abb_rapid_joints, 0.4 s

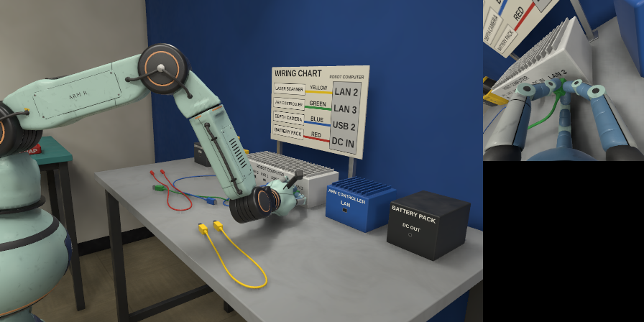R joints 34 59 90 118 70 2, 641 -216 42, 91 37 -18, -1 -42 -91, 7, tips 0 -13 146, 5 5 144, -10 10 146. Torso joints 280. Base. Camera -45 -924 381, 56 79 -24, 82 -58 0
MoveAbsJ [34.2,59.3,89.7,118.1,70.1,1.5], vmax, fine, tool0;
g_MoveTo 6.6;
Set_thumb [0.0,-12.9,146.3];
Set_index [4.9,4.5,143.8];
Set_middle [-10.3,9.9,145.6];
Set_torso [280.0];
Set_base [0.0,0.0,0.0];

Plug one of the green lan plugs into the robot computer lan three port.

MoveAbsJ [34.3,59.1,89.6,116.8,70.0,2.1], vmax, fine, tool0;
g_MoveTo 23.2;
Set_thumb [0.0,-21.2,145.6];
Set_index [16.1,10.4,145.2];
Set_middle [-18.6,12.9,145.9];
Set_base [0.0,0.1,0.0];
